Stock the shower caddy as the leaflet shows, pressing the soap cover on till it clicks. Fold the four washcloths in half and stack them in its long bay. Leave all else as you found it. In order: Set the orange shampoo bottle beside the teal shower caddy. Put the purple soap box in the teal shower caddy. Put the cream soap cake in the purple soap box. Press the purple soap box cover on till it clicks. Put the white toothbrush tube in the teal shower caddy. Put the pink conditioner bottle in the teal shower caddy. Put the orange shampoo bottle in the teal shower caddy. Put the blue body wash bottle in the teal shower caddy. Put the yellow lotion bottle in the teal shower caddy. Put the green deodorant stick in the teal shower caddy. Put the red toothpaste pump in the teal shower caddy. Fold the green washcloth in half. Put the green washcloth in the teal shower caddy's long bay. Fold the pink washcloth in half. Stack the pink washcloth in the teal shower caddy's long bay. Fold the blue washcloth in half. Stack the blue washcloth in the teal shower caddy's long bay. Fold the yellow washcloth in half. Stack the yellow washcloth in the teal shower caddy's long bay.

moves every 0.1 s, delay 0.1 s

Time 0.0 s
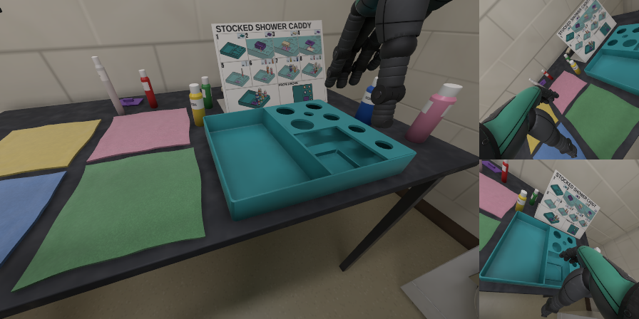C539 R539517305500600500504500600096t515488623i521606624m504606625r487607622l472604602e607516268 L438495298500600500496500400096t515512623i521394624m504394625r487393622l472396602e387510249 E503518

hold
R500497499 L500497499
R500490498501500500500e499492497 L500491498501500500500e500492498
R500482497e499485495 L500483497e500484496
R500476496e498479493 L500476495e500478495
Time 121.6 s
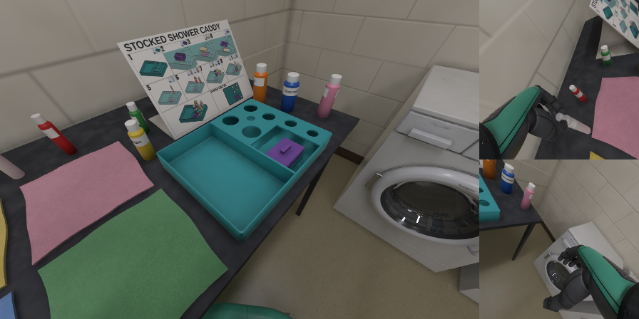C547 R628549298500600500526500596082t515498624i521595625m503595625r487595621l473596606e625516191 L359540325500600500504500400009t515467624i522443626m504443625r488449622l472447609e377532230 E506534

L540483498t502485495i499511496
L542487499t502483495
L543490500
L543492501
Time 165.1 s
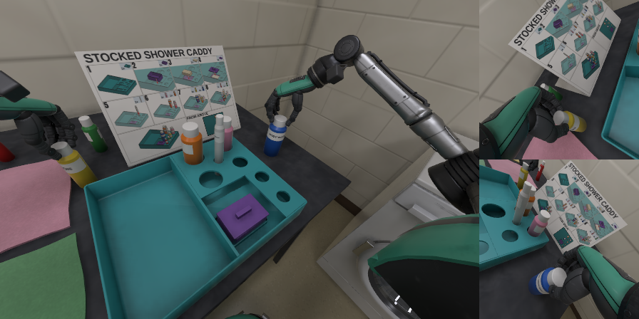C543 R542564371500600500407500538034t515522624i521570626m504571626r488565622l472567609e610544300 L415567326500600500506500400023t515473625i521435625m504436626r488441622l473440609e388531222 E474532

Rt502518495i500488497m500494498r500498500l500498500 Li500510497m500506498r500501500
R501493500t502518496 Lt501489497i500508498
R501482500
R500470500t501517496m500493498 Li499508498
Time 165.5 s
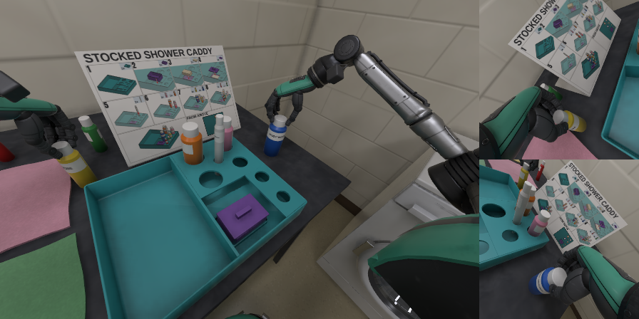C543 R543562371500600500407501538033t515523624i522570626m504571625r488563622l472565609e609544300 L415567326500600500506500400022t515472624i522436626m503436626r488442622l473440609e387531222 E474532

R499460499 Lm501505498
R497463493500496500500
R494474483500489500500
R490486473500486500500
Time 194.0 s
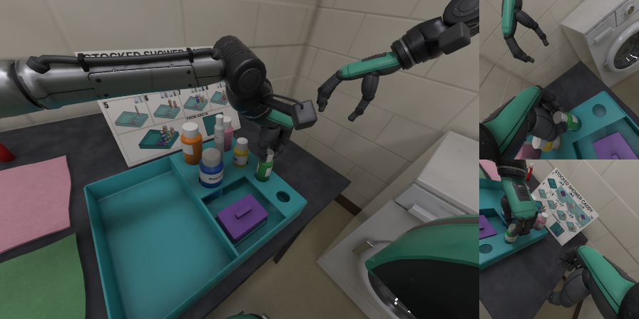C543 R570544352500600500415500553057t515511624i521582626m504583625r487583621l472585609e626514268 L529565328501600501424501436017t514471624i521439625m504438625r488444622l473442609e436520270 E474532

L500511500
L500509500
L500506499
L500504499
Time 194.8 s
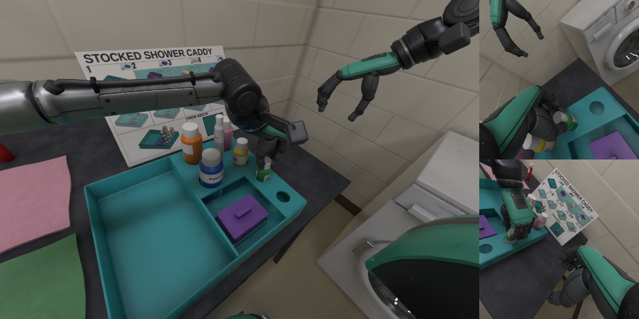C543 R570544352500600500415500553057t515511624i521582626m504583625r487583621l472585609e626514268 L529570329501600501424501436017t514471624i521439625m504438625r488444622l473442609e436523271 E474532

hold
Lt501491498i500505499m500503499
Lt500501500i500501500m500501500
Li500499500m500499500r500499500l500499500
Lt500502500i500498500m500498500r500498500l500498500
Lt500501500i500497500m500497500r500497500l500497500
Lt500502500i500497500m500497500r500496500l500496500
Lt500507500i500491500m500492500r500489500l500489500
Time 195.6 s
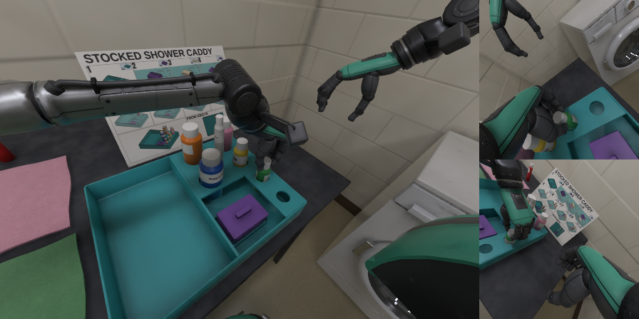C543 R570544352500600500415500553057t515511624i521582626m504583625r487583621l472585609e626514268 L529570329501600501424501436023t514473625i521436626m504435626r488441622l473439609e436523271 E474532

Lt501512500i500487500m500488500r500485500l500483500
Li500488500m500489500l500485500
Lr500490500l500489500
Lr500493500
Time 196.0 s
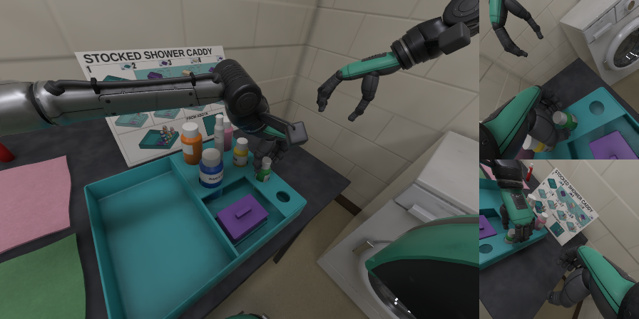C543 R570544352500600500415500553057t515511624i521582626m504583625r487583621l472585609e626514268 L529570329501600501424501436047t515484625i521423626m504422626r488426622l473422609e436523271 E474532

hold
hold
hold
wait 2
L500483499
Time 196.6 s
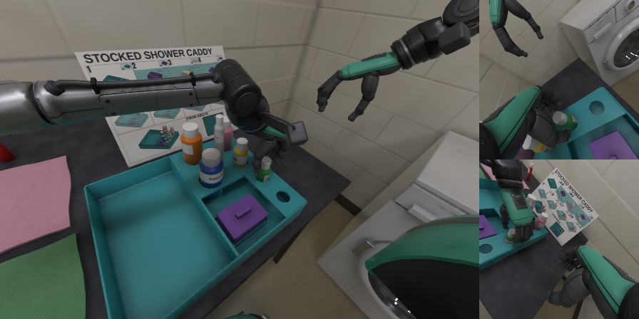C543 R570544352500600500415500553057t515511624i521582626m504583625r487583621l472585609e626514268 L529570329501600501424501436049t515485625i521422626m504422626r488421622l473419610e436523271 E474532

L500465498
L498456493500497500500e499477495
L493458486500494500500e492474491
L482467477499492500500e480476486
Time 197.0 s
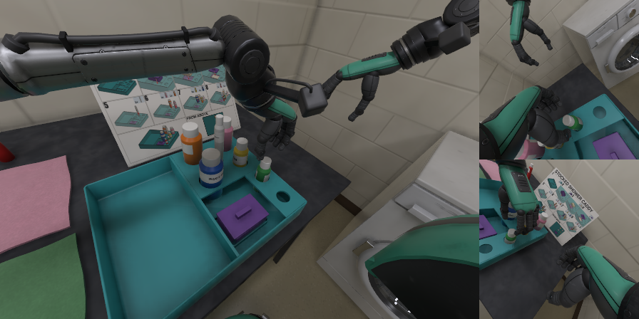C543 R570544352500600500415500553057t515511624i521582626m504583625r487583621l472585609e626514268 L527554326501600501426501432049t515485625i521422626m504422626r488421622l473419609e435514269 E474532

L470478471499490500500
L461487470499489500500
L456492472499487501500
L453495478499487501500e463491471
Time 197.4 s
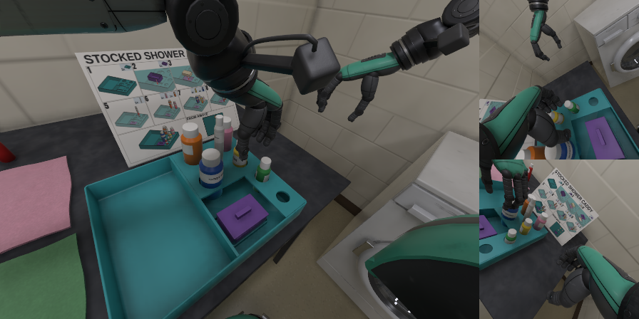C543 R570544353500600500415500553057t515511624i521582626m504583625r487583621l472585609e626514268 L512547314500600501438501421049t515485625i521422626m504422626r488421622l473419609e420509259 E474532

L452497483499487500500
L450498488499487500500
L449499491499488501500
L448499494499488501500
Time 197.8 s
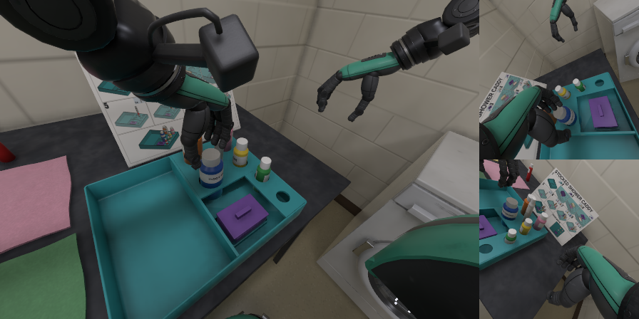C543 R570544353499600500415500553057t515511624i521582626m504583625r487583621l472585609e626514268 L492546308501600501454501411049t515485625i521422626m504422626r488421622l473419609e405508246 E474532

L447499495499487500500e475503466
L447499497499487500500
L448499499499487501500
L448499501499487501500
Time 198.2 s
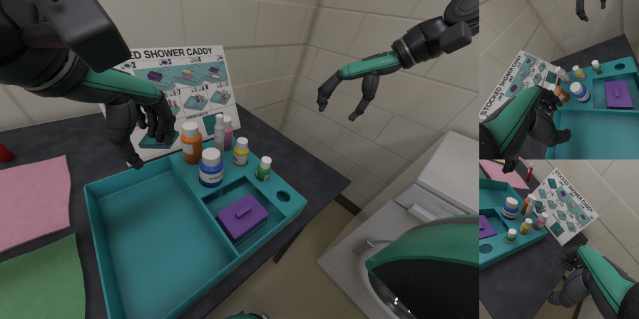C543 R570544352500600500415500553057t515511624i521582626m504583625r487583621l472585609e626514268 L469545306501600500472500404049t515485625i521422626m504422626r488421622l473419609e395511232 E474532

L448500503500487500500
L449500506500487500500
L449500508500487501500e492505479
L449500509500487501500e494504482
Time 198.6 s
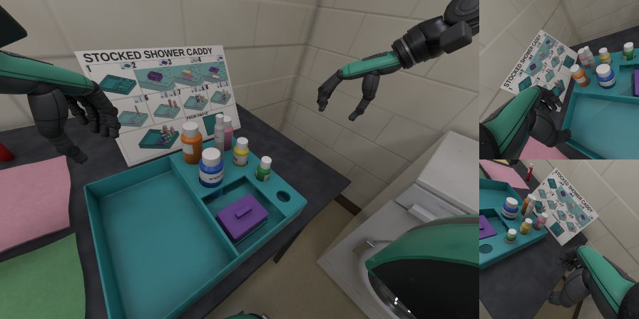C543 R570544352500600500415500553057t515511624i521582626m504583625r487583621l472585609e626514268 L447546308501600500491500400049t515485625i521422626m504422626r488421622l473419609e390515221 E474532

L450500510500487501500e495504485
L450500512500488500500e497504490
L450499515500488500500
L451500516500488501500
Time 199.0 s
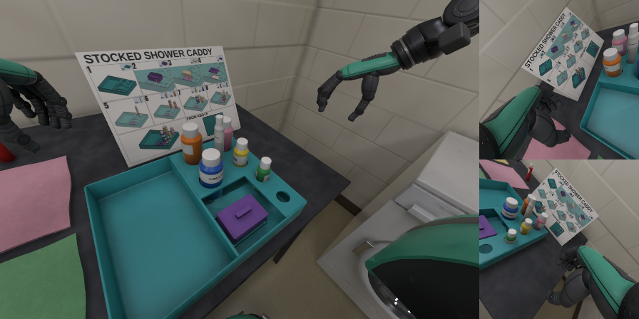C543 R570544353500600500415500553057t515511624i521582626m504583625r487583621l472585609e626514268 L426546314501600500509500400049t515485625i521422626m504422626r488421622l473419609e388517216 E474532

L451500516500488501500
L451501516500488501500
L451501516500488501500
L451502516500488500500
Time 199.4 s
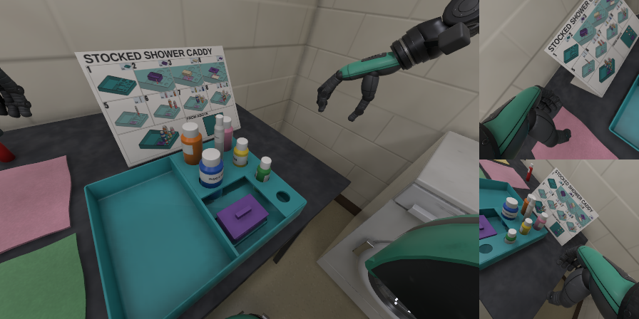C543 R570544352500600500415500553057t515511624i521582626m504583625r487583621l472585609e626514268 L405546320500600500527500404049t515485625i521422626m504422626r488421622l473419609e388518217 E474532

L451502517501487500500e502498508
L452502518501488501500
L453501519501488501500
L454504519500489501500
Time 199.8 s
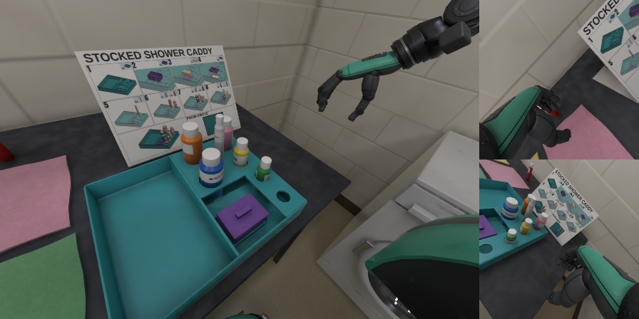C543 R570544352500600500415500553057t515511624i521582626m504583625r487583621l472585609e626514268 L384547328501600500544500410049t515485625i521422626m504422626r488421622l473419609e389518223 E474532

L454507519500491501500
L456510520501492501500
L459511520501492501500
L464511518501493501500
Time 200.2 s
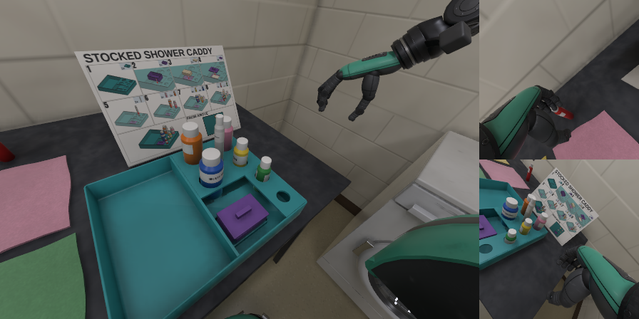C543 R570544352500600500415500553057t515511624i521582626m504583625r487583621l472585609e626514268 L365551336501600500555499416049t515485625i521422626m504422626r488421622l473419609e393519234 E474532

L469509517501494501500
L475508515501495501500
L481506512501496501500
L489504507
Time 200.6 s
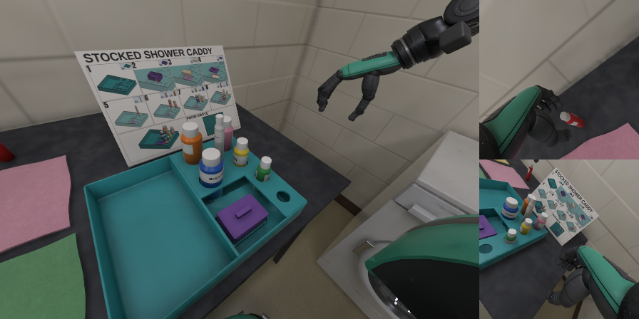C543 R570544352500600500415500553057t515511624i521582626m504583625r487583621l472585609e626514268 L353555341501600500561500421049t515485625i521422626m504422626r488421622l473419609e400521245 E474532

hold
L500499501
hold
L500501501
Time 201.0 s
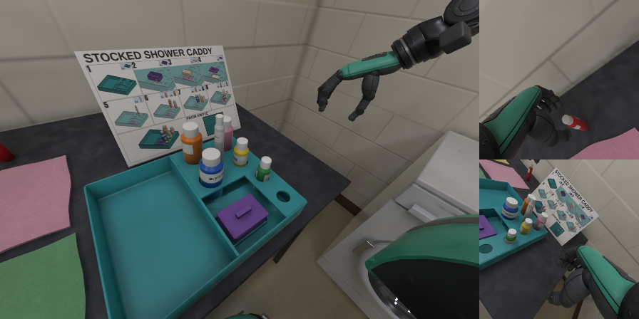C543 R570544352500600500415500553057t515511624i521582626m504583625r487583621l472585609e626514268 L352555342500600500562500421049t515485625i521422626m504422626r488421622l473419609e401521247 E474532

L499510500
L499520500
L498522500e497506498
L499517500
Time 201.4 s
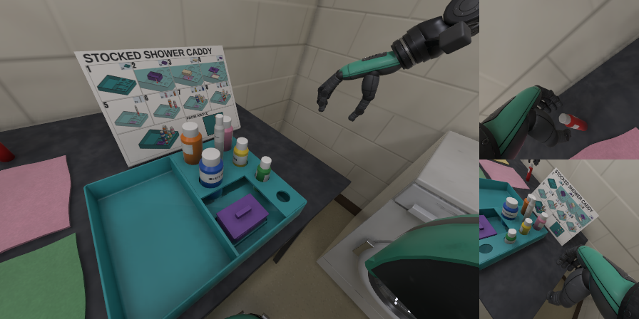C543 R570544352500600500415500553057t515511624i521582626m504583625r487583621l472585609e626514268 L351562343500600500562500421049t515485625i521422626m504422626r488421622l473419609e400524246 E474532

L500508500
hold
L500500500
hold
Lt500496500i500504500m500503500r500503500l500501500
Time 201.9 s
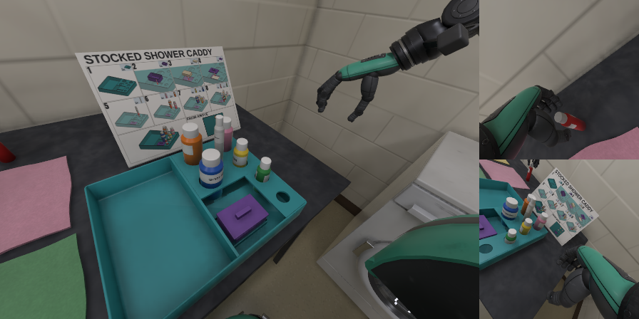C543 R570544353500600500415500553057t515511624i521582626m504583625r487583621l472585609e626514268 L351565343500600501562501421049t515485625i521422626m504422626r488421622l473419609e400525246 E474532

Lt500493500i500506500m500506500r500505500l500504500
Lr500505500
Lt500495500i500506500m500506500r500505500l500504500
Lt500495500i500506500m500506500r500505500l500504500
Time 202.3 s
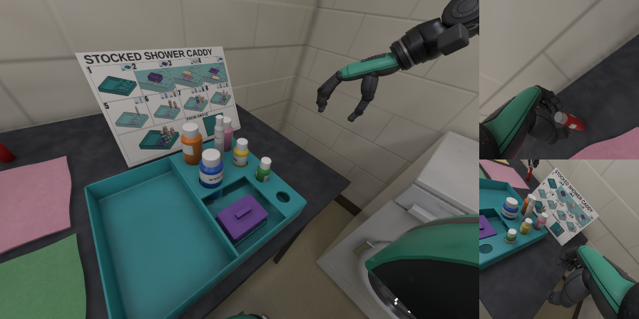C543 R570544353500600500415500553057t515511624i521582626m504583625r487583621l472585609e626514268 L351565343500600501562501421036t515479625i521428626m504428626r488426622l473423609e400525246 E474532

Li500506500m500506500r500505500l500504500
Lt500495500i500506500m500506500r500505500l500504500
Lt500495500i500506500m500506500r500505500l500504500
Lt500495500i500506500m500506500r500506500l500504500
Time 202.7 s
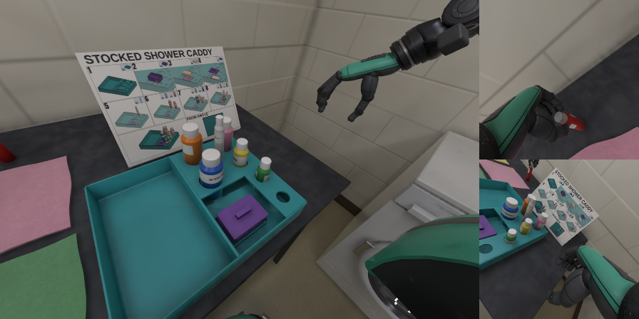C543 R570544353500600500415500553057t515511624i521582626m504583625r487583621l472585609e626514268 L351565343500600501562501421023t515473625i521436626m504435626r488433622l472428609e400525246 E474532

Lt500495500i500507500m500506500r500506500l500505500
Lt500495500i500507500m500506500r500506500l500505500
Lt500500499i500502499m500506499r500506500l500506500
Lt500493498i500504498m500502499r500508500l500509500
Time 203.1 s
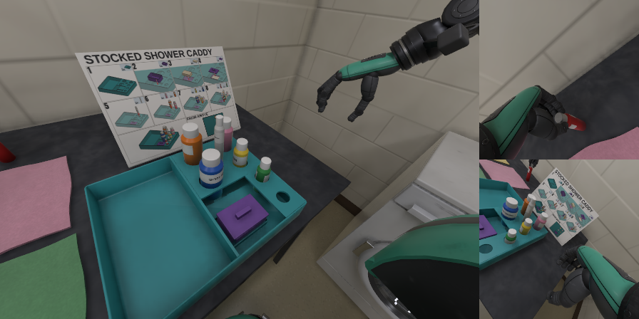C543 R570544353500600500415500553057t515511624i521582626m504583625r487583621l472585609e626514268 L351565343500600501562501421016t515472625i521441626m504441626r488440622l472434610e400525246 E474532

Lt501485495i499506497m500502498l500510500
Lt501481495i499507498
Lt501486496i499506498
Lt501488497i500508498m501504498
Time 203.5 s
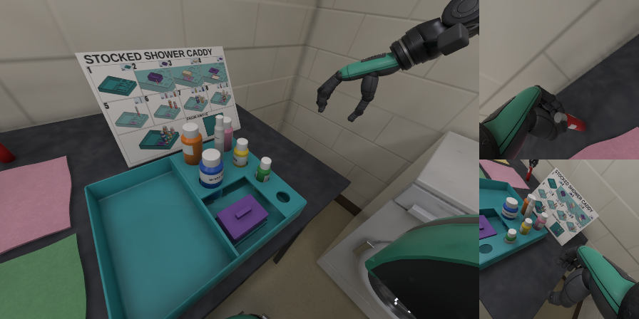C543 R570544353500600500415500553057t515511624i521582626m504583625r487583621l472585609e626514268 L351565343500600501562501421014t515469624i521440626m503439626r488446622l472444610e400525246 E474532

Li500509497m501505498
hold
L500497500t501487496
L501487498m500505498
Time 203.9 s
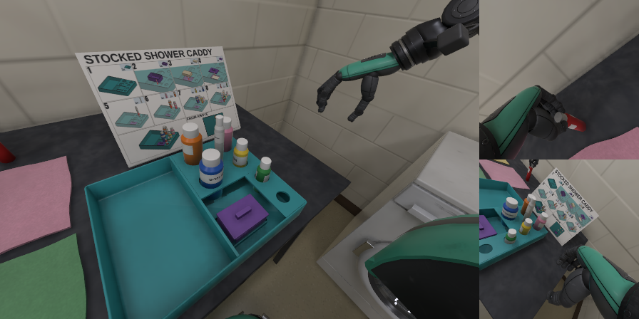C543 R570544353500600500415500553057t515511624i521582626m504583625r487583621l472585609e626514268 L351564343500600500562501421014t515469624i522441626m504440626r488446622l472444610e400525246 E474532

L505475497500501500500
L516468492500504500500t501486496i499509497
L528468487500507500500t501485496i499510497m501506498
L538474484500509500500t501484495m501506497
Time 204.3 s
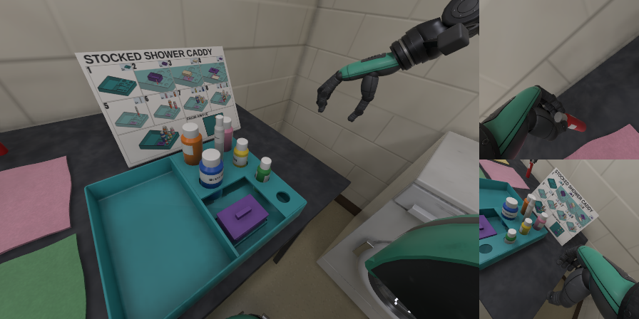C543 R570544353500600500415500553057t515511624i521582626m504583625r487583621l472585609e626514268 L357553340500600501557501418014t515469624i521440626m504440626r488446622l472444610e396520239 E474532

L545482483499510500500i499511496e486490470
L548489483499510499500
L549493482499511499500t502484495
L550495482500511499500
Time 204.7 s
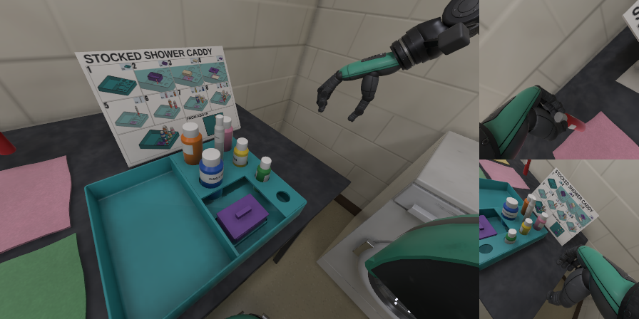C543 R570544352500600500415500553057t515511624i521582626m504583625r487583621l472585609e626514268 L377547333499600500544501410014t515469624i521441626m504440625r488446622l472444610e391518227 E474532

L550495482500511499500
L550496483499511499500
L550497483499511499500
L550497483499511499500e497497489
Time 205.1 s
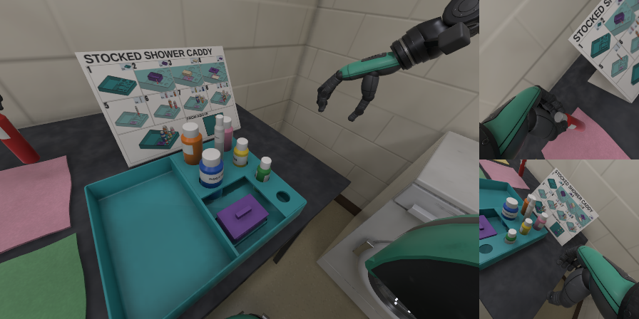C543 R570544353500600500415500553057t515511624i521582626m504583625r487583621l472585609e626514268 L398546325499600501530501405014t516469624i521441626m504440625r488446622l472444610e389518221 E474532

L550497483500511499500e499495493
L551498484500510499500e500497497
L551498485500510499500e501497500
L551500485499511500500e502496504
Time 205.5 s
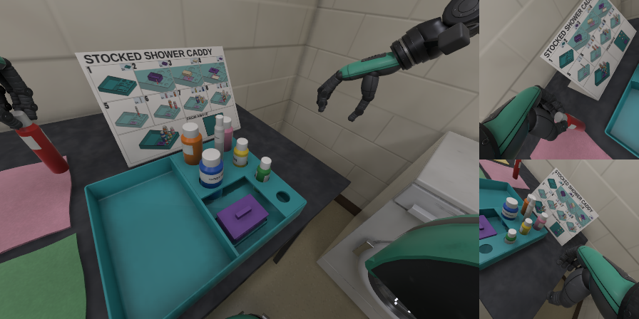C543 R570544353500600500415500553057t515511624i521582626m504583625r487583621l472585609e626514268 L420545319500600501515501401014t516469624i521441626m504440625r488446622l472444610e388516218 E474532

L551499485499511500500e503495506
L551499485499510499500e503496508
L551499484500510499500e504495509
L550499484500510499500e505493510
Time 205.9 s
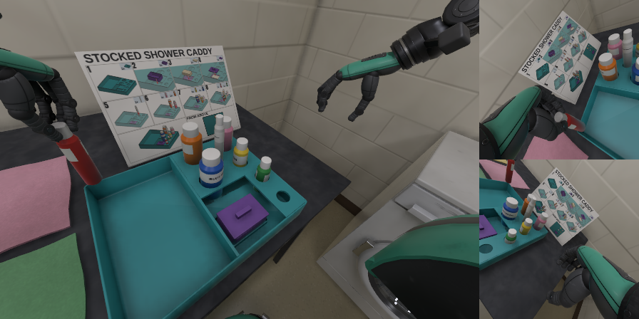C543 R570544352500600500415500553057t515511624i521582626m504583625r487583621l472585609e626514268 L441545312500600500500500400014t516469624i521441626m504440625r488446622l472444610e390514221 E474532

L550500484500510500500e507492514
L550501484500510500500e509492517
L550500484499510499500e509491517
L549500486499510499500
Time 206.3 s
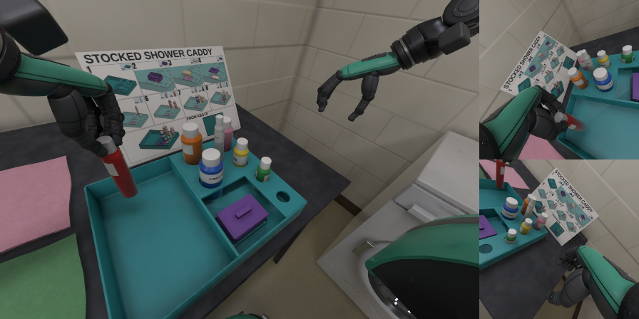C543 R570544352500600500415500553057t515511624i521582626m504583625r487583621l472585609e626514268 L463545305500600500485500401014t516469624i521441626m504440625r488446622l472444610e393511228 E474532

L549499489500510500500
L551500490500510500500
L552499493500510499500e522488528
L551499497500510499500
